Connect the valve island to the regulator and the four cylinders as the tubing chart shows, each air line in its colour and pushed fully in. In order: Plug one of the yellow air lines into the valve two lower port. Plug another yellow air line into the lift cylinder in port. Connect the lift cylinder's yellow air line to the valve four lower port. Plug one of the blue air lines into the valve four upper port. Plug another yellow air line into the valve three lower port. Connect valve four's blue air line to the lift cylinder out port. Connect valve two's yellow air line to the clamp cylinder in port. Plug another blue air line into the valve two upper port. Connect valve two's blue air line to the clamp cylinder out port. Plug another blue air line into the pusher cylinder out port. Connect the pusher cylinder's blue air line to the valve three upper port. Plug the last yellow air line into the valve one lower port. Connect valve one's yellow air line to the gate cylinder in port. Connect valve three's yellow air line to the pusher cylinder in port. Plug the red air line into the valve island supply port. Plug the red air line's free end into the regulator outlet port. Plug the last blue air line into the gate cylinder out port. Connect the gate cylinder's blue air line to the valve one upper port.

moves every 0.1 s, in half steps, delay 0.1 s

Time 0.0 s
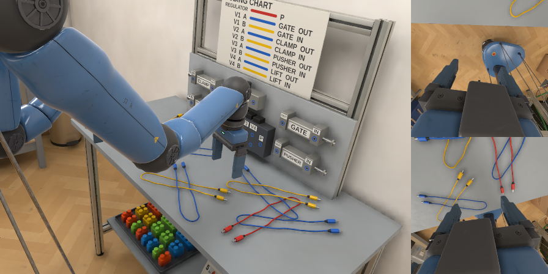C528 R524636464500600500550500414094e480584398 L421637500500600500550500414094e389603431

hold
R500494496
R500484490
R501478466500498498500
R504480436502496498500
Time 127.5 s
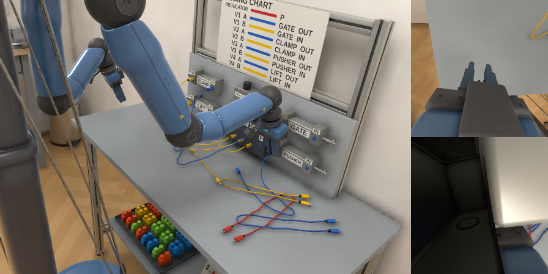C528 R571651514525595520564499423011e492603454 L424644593531594516547500412025e389613509

R498500500
R496500498
R494500496
hold
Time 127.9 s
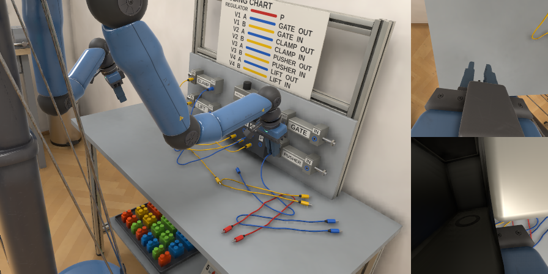C528 R571651514527594521564499423011e491604453 L424645593530594516547500412025e389613509

hold
R498498498500500500500
hold
hold
hold
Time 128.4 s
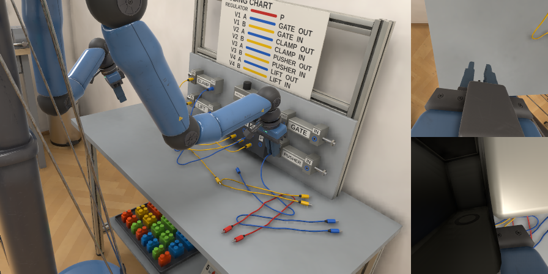C528 R571651514527594522564499423011e491604453 L424645593530594516547500412025e389613509

R498498498500500500514
hold
hold
hold
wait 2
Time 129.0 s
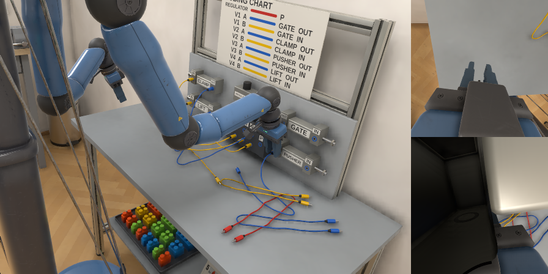C528 R570651514527594522564499423025e491604453 L424645593530594516547500412025e389613509

R498496500
R498488498
R494476492502496498500
R482462485502490498500
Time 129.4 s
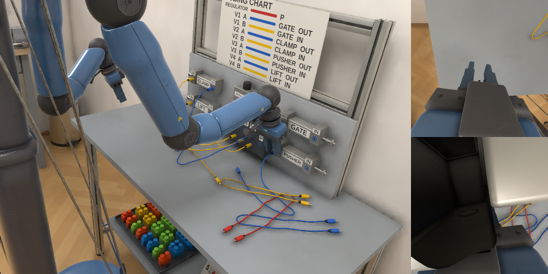C528 R570648513528593523564500424025e490604452 L424645593530594516547500412025e389613509

R465458483500476500504
R450468490500456500500
R442480498498438500500
R436482506498428500500
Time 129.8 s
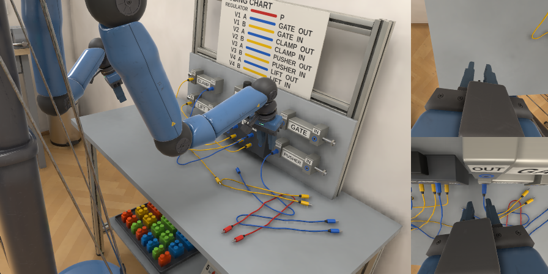C528 R560641511520593530585499447029e485607448 L424645593531594516547500412025e389613509

R434486512500428500500
R442494512500436500500
R452508510498442500500
R466532507498442500500
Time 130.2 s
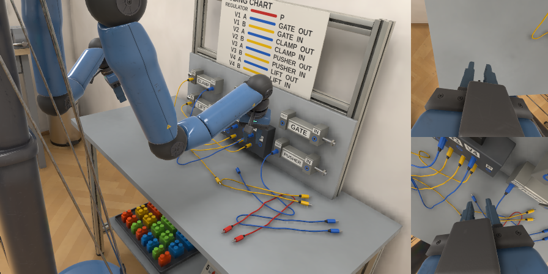C528 R547640513504594535600498495029e483608447 L424645593530594516547500412025e389613509

R478552503500448502500
R488566502500468502500
R496568502500488500500
R498556500500496500500
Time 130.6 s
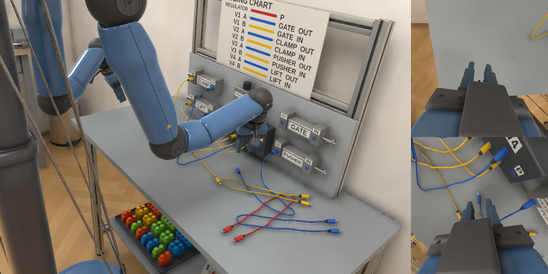C528 R544654514494594534598499522029e483608447 L424645593530594516547500412025e389613509

R498540500
R500526500
R500514500
R502506500
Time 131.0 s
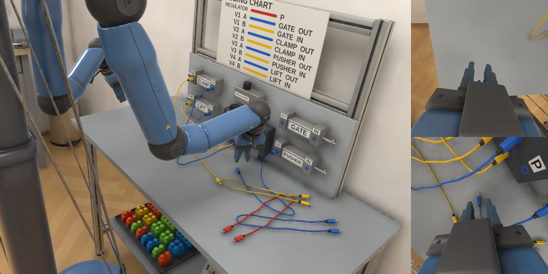C528 R543660514493594534597499522029e483608447 L424645593530594516547500412025e389613509

hold
hold
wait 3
R498500502
hold
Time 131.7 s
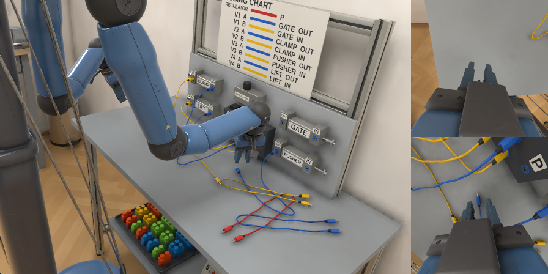C528 R544660514493594534598499522029e483608447 L424645593530594516547500412025e389613509

hold
R498508498
R496520496500502500500
R496534496500504502500
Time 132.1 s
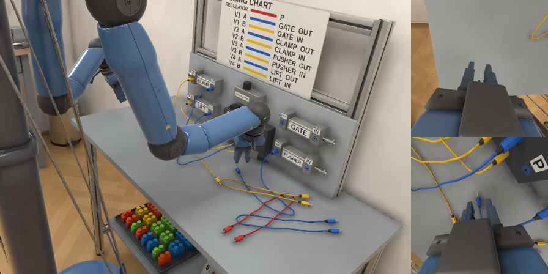C528 R543662514493594534598499522029e482608446 L424645593530594516547500412025e389613509

R498542498498504502500
R498540498
R500532500
R500520500
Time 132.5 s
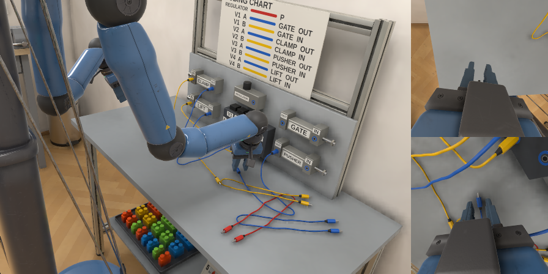C528 R543671513493594533598500520029e483608447 L424645593530594516547500412025e389613509

R500510500
hold
hold
R500502500500500500471
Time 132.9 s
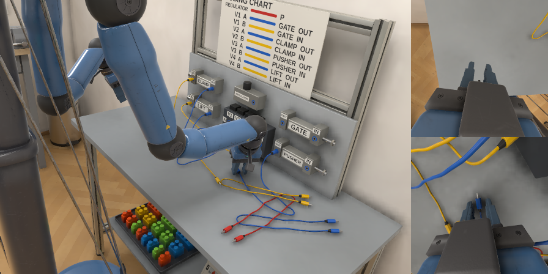C528 R543673514493594534598500520029e483608447 L424645593530594516547500412025e389613509

hold
hold
hold
R500502500
hold
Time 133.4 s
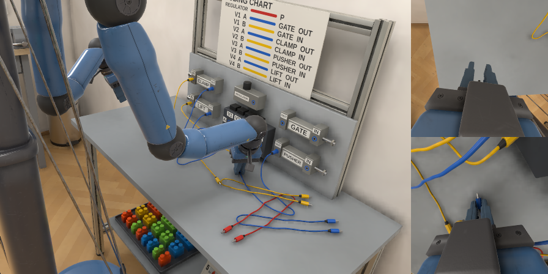C528 R543673513493594533598500520012e483608447 L424645593531594516547500412025e389613509

hold
hold
R500488500
R500470500
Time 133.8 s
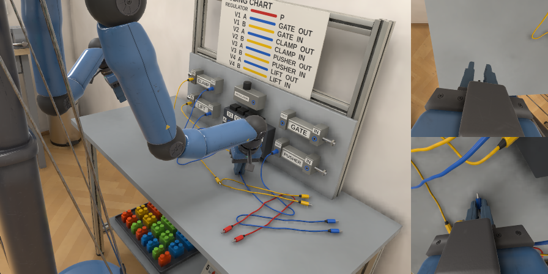C528 R542672513493594533598500520012e482608446 L424645593530594516547500412025e389613509

R500438500
R500412500
R498396502
R498392506500502502500
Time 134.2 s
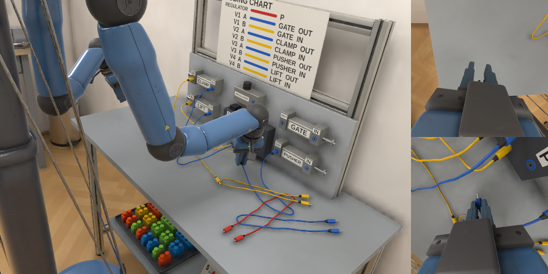C528 R543657513494594534598499520012e482608446 L424645593530594516547500412025e389613509

R498404514500512502500
R497422524500526500500
R493452538500542500500
R490480554500558500500
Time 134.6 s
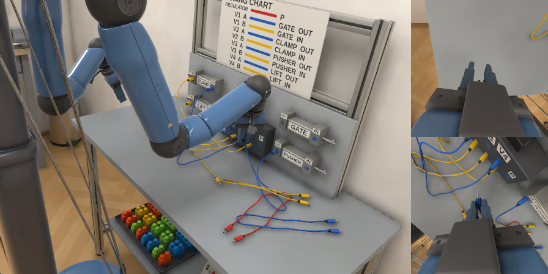C528 R542638517499594534600499505012e483607450 L424645593530594516547500412025e389613509

R486504568500574500500
R484522574500584500500
R486528568502580500500
R490528558502570500500
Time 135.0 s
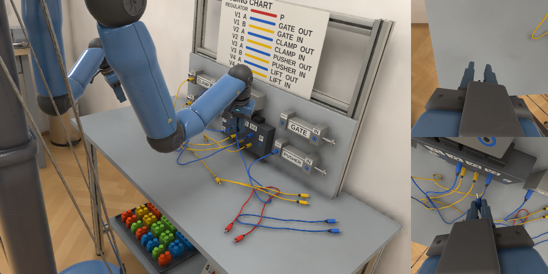C528 R539640532517594529587500450012e480606456 L424645593530594516547500412025e389613509

R499534542502552500500
R505538526500534500500
R508528514500518500500
R508514508
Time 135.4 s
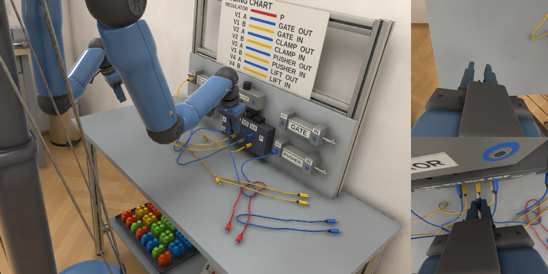C528 R539648541526594521564500423012e480604462 L424645593530594516547500412025e389613509

hold
hold
hold
R506500504
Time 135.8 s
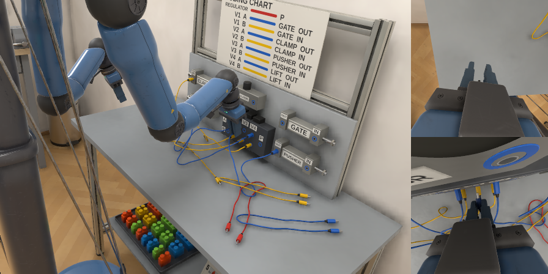C528 R540649541527594521563500422012e481604462 L424645593530594516547500412025e389613509

R512498508
R514498510
R510500508
R508500506
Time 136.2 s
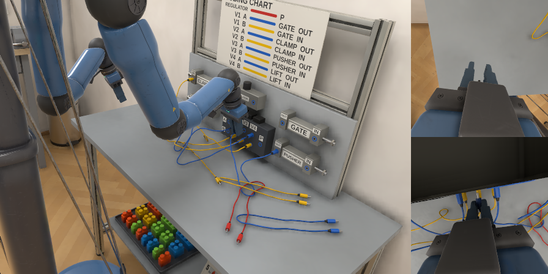C528 R542649543526594521563500422012e482602465 L424645593530594516547500412025e389613509

R506498504
R504498504
R506500504
hold
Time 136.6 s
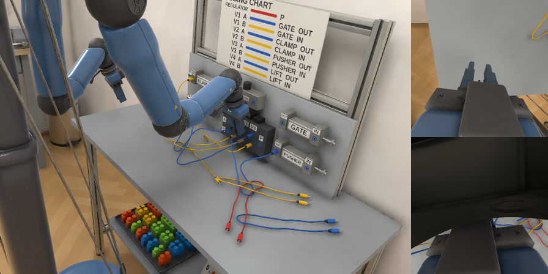C528 R543649544526594521563500422012e483602466 L424645593531594516547500412025e389613509

hold
hold
R504500504
R508500506
R512500508
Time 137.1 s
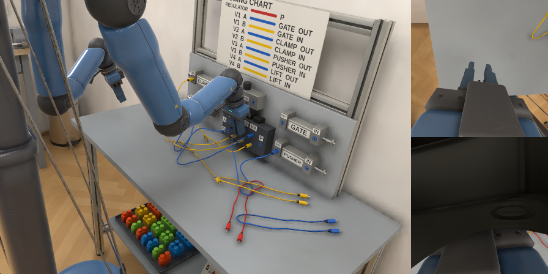C528 R544649544526594521563500423012e484601466 L424645593531594516547500412025e389613509

R514500510
R516500513
R518500515
R520500515
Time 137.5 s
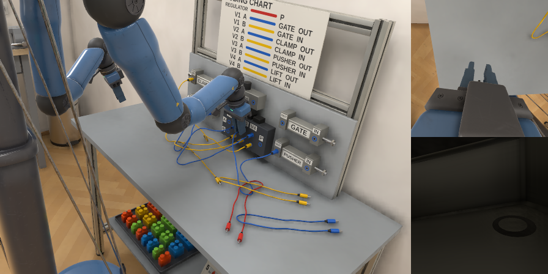C528 R545649545526594521563500423012e485600468 L424644592531594517547500412025e389613509

R512500508
R508500506
R504500502
R500498500
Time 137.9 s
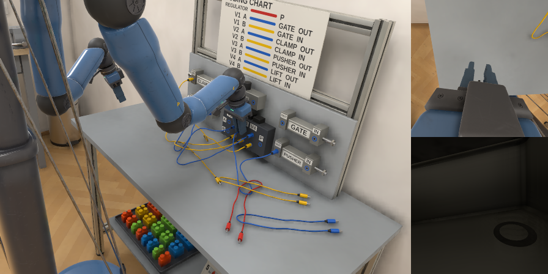C528 R545649546526594521563500423012e485600468 L424645593531594516547500412025e389613509

R498498498
R496498496
R494498496
hold
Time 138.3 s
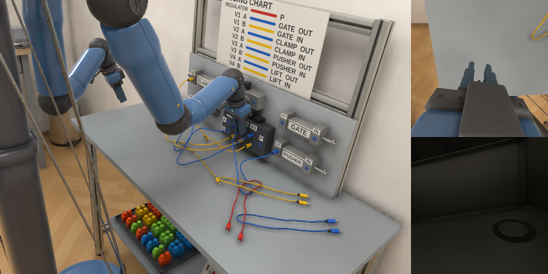C528 R545649546527594522563500423012e484601467 L424645593530594516547500412025e390613509

hold
R498498498500500500500
hold
hold
hold
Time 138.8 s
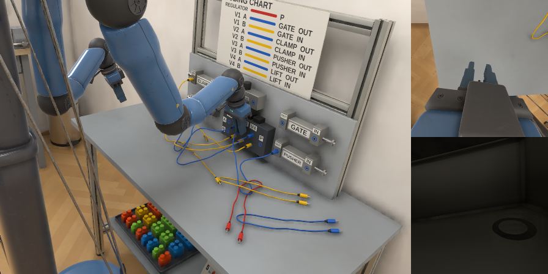C528 R545649546527594522563500423012e484601467 L424645593530594516547500412025e389613509

R498498498500500500513
hold
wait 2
R498498498
hold
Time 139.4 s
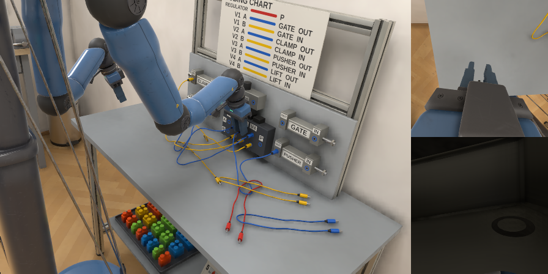C528 R545649545527594522563500423025e484601466 L424645593530594516547500412025e389613509

R498496500
R496488496
R492480492
R488468490
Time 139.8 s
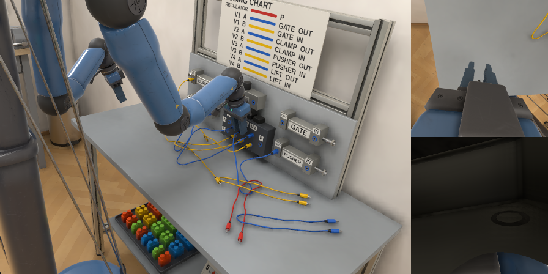C528 R544647545527594522563500423025e483602466 L424645593530594516547500412025e389613509

R486458488500502500505
R491448482500504500500
R499446474500506500500
R509458458500510500500
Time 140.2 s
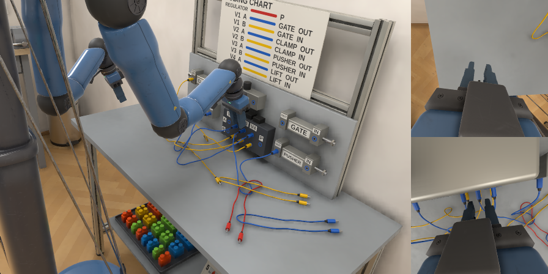C528 R542637541528594522562500421030e482603464 L424645593530594516547500412025e389613509

R520476439500514498500
R533496417500520498500
R545512405502526498500
R553524402502530498500
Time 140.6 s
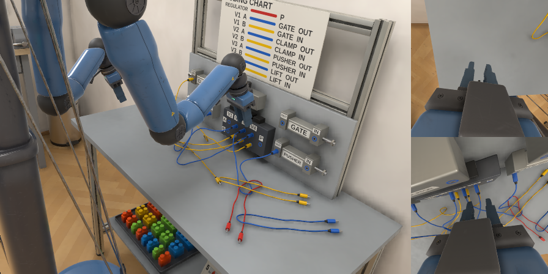C528 R546633529531593519553500415030e482605458 L424645593531594516547500412025e389613509

R559532402500530496500
R563538404500530496500
R567540408500532496500
R571542414500532496500
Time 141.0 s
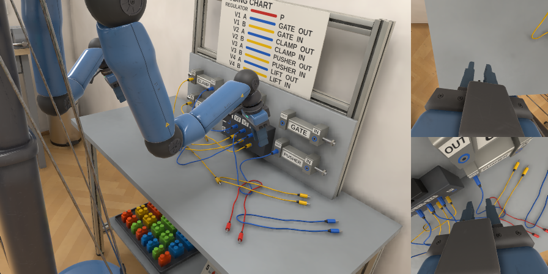C528 R561641504537592512530500404030e481609447 L424645593531594516547500412025e389613509

R575544422500530496500
R580542431500528496500
R582540443500526496500
R577536461500520496500
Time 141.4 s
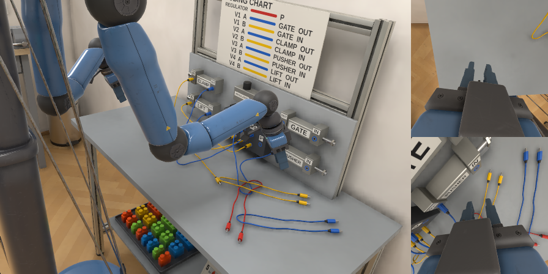C528 R578650487541591503507500400030e487607445 L424645593531594516547500412025e389613509

R567532478500514498500
R552528494
R536524501500502498500
R518518505
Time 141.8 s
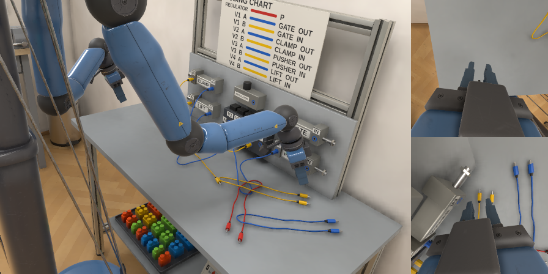C528 R592658483542591500498501400030e496603447 L424645593530594516547500412025e389613509

R506512504
hold
hold
R500510500
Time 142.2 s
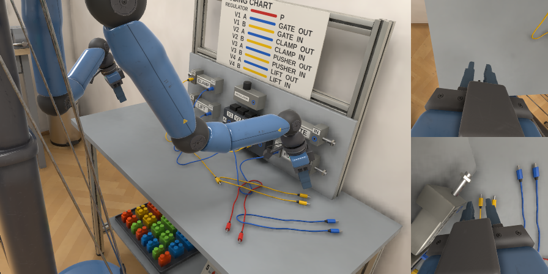C528 R593660483542591500498501400030e497602448 L424645593530594516547500412025e389613509

R498522500498502500500
R500534500
R500542502
R498540500
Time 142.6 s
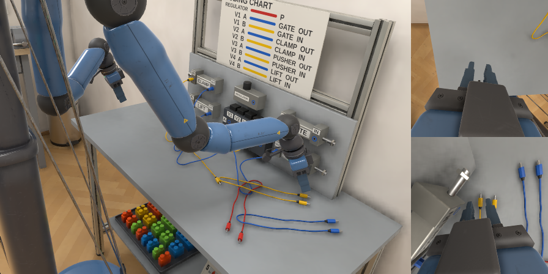C528 R593666484542591498497500400030e498602449 L424645593530594516547500412025e389613509

R498532500
R500520500
R500510500
R500504498
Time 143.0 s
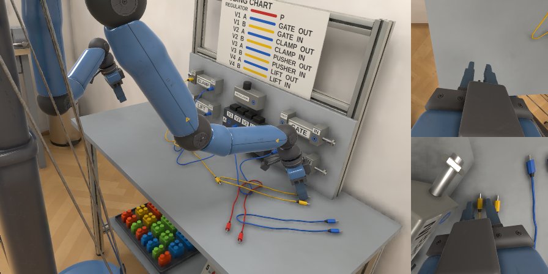C528 R593672484542591499497500400029e499601449 L424645593530594516547500412025e389613509

hold
hold
R500502500500500500470
hold
hold
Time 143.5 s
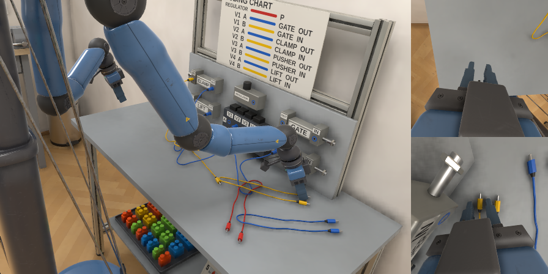C528 R593672484543590499497500400029e499601449 L424645593531594516547500412025e389613509

hold
hold
R500504498
hold
hold
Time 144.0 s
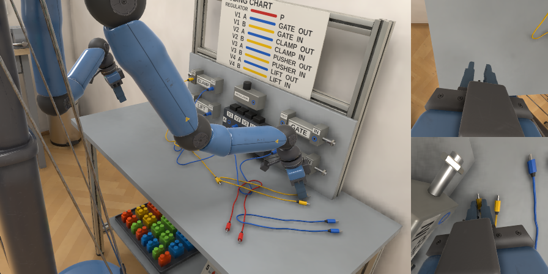C528 R593672484543590499497500400012e499601449 L424645593531594516547500412025e389613509

R500490498
R498476498
R488458500500498500500
R470448501500494500500
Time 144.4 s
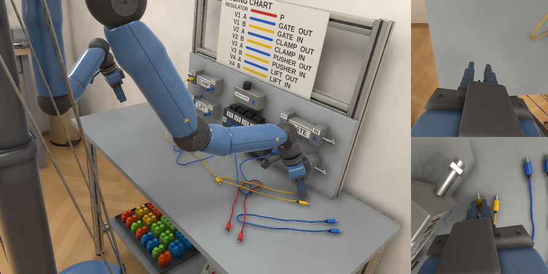C528 R592667483542591499498500400012e496603448 L424645593530594516547500412025e389613509

R444438510500484500500
R421432519500472500500
R409432531498464500500
R407436543498460502500
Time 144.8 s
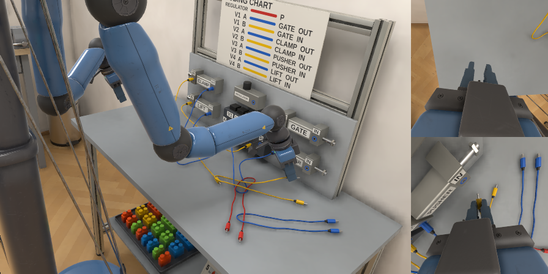C528 R576653487542590507517499401012e483609443 L424645593530594516547500412025e389613509

R408440555500460502500
R410444565500460502500
R412450573500458502500
R413452577500458500500
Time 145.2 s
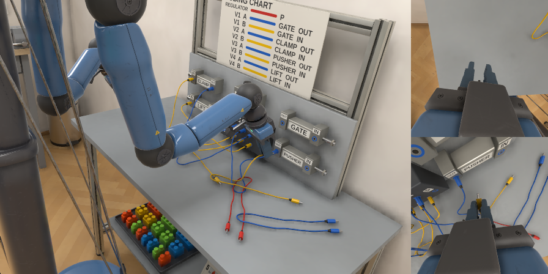C528 R556640501538591519546499411012e475611442 L424645593530594516547500412025e389613509

R413458581502466500500
R417462587502474502500
R423470594500486502500
R429478598
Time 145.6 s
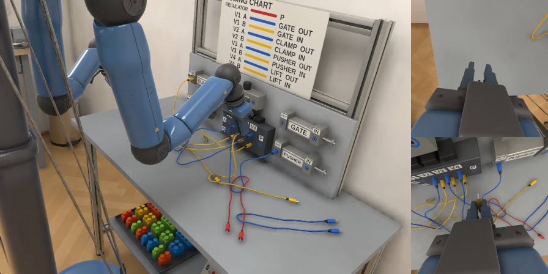C528 R538632520533591526562499422012e473610447 L424645593530594516547500412025e389613509

R437490602
R443502602
R455520593
R469536583502498500500
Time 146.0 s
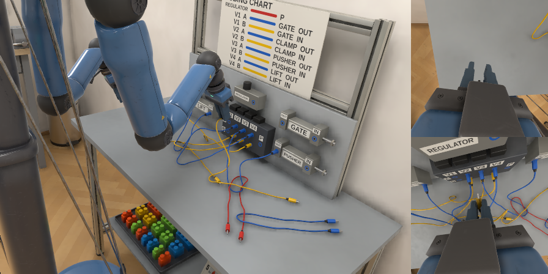C528 R526632539533591526562499422012e473608456 L424645593530594516547500412025e389613509

R486556570
R500570556
R511578540
R515576529
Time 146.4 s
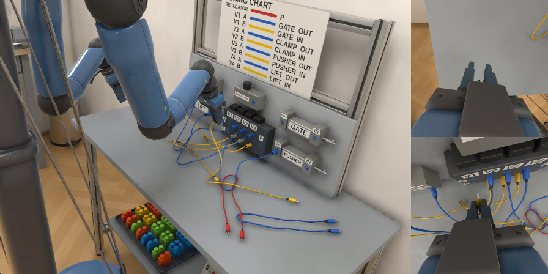C528 R524647555533591526563499422012e474604466 L424645593530594516547500412025e389613509

R515564519
R514550510
R512530506
R510514504
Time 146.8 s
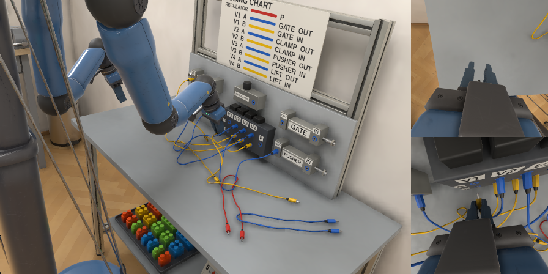C528 R527658558533591526563500422012e476602469 L424645593530594516547500412025e389613509

R506506502
hold
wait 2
R502498500
R506496502
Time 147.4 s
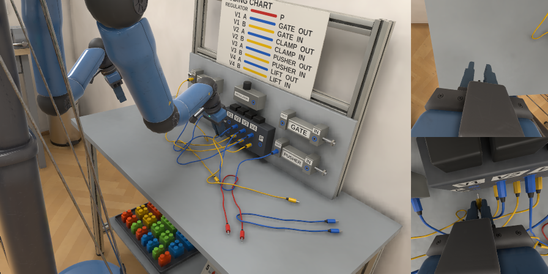C528 R528659559533591527563500422012e476601470 L424645593530594516547500412025e389613509

R508496504
R508496506
R508498508
R508500506
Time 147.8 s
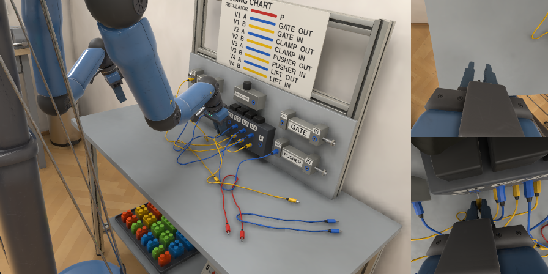C528 R530659560533591527563500422012e478600472 L424645593530594516547500412025e389613509

R508500506
R510498506
R512498508
R514500508
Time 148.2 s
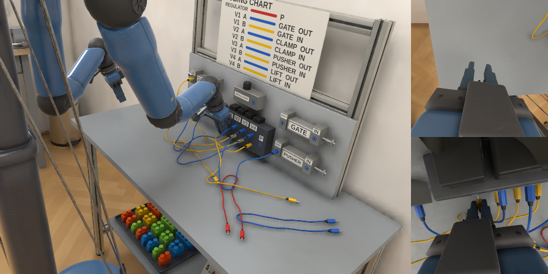C528 R531659561532591526563500423011e479599473 L424645593531594516547500412025e389613509

R514500508
R516500511
R518500513
R522500515
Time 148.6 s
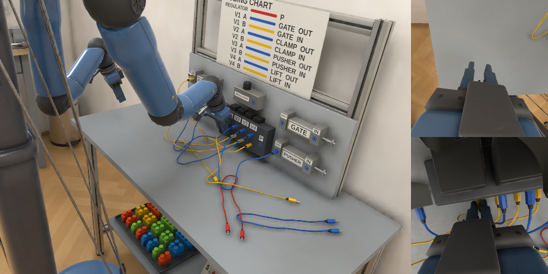C528 R531659562532591526563500423011e480598475 L424644592531594517547500412025e389613509

hold
R512498506
R508498504
R504498502
